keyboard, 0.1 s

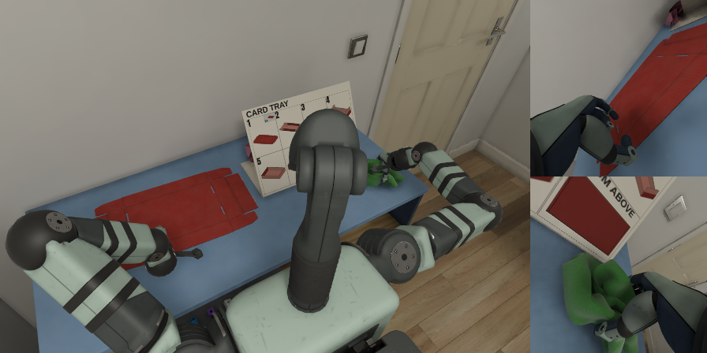R 415 877 897, 0 100 8, 1 -8 100, 62, tips 13 2 104, 18 77 105, 3 76 105, -10 77 102. L -278 829 550, -11 97 24, 41 26 -87, 20, tips 14 -17 90, 14 -61 91, 5 -37 63, -8 -33 55. Base. Camera 911, 0 71 71, 100 0 0

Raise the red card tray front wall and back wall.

R> a2 r13 s1 i1 q1 x1
